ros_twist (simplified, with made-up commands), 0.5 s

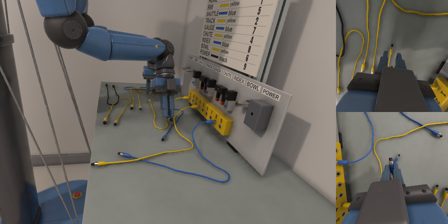R 444 -148 85, 6 -43 -90, -99 -17 1, 13. L 449 186 60, 1 18 -98, 100 -3 0, 24. Base. Camera 241 -778 362, 28 88 -38, 96 -26 12

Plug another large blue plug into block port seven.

right_twist: {linear: {x: 0.066, y: 0.008, z: 0.021}, angular: {x: 0.01, y: -0.01, z: 0.72}}
right_gripper: {position: 0.000}
left_twist: {linear: {x: 0.000, y: 0.000, z: 0.000}, angular: {x: 0.00, y: 0.00, z: 0.00}}
left_gripper: {position: 0.024}
cmd_vel: {linear: {x: 0.000, y: 0.000}, angular: {z: 0.000}}
